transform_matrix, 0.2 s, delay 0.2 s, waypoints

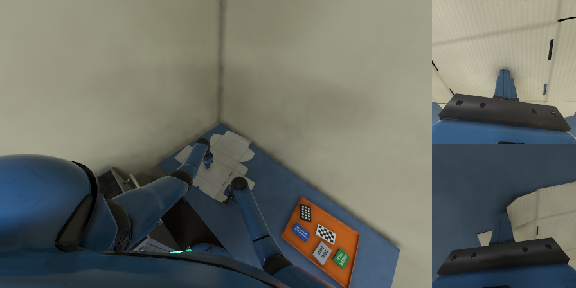R 421 36 33, 3 12 -99, 28 95 12, 0. L 596 236 15, -3 -11 -99, 59 80 -10, 0. Base. Camera 99 21 893, 61 19 -77, 30 -95 0
right matrix: -0.961 0.276 0.033 0.421 0.278 0.953 0.119 0.036 0.001 0.123 -0.992 0.033; gripper: 0.000
left matrix: -0.808 0.589 -0.025 0.596 0.588 0.802 -0.110 0.236 -0.044 -0.104 -0.994 0.015; gripper: 0.000
base: 0.000 0.000 0.000

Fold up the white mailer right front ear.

right matrix: -0.961 0.270 0.061 0.433 0.277 0.937 0.214 0.071 0.001 0.222 -0.975 0.064
left matrix: -0.808 0.589 -0.032 0.593 0.588 0.801 -0.113 0.236 -0.041 -0.110 -0.993 0.002
